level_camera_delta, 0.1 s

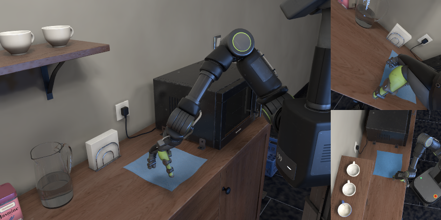R -36 567 811, 8 98 -16, -66 17 73, 83, tips 16 -2 113, 26 100 110, 7 102 114, -12 46 64, -26 44 58. Camera 690, -1 39 92, 100 3 0

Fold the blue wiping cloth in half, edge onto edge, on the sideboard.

R510496525507530500500t500500500r500500500l500500500
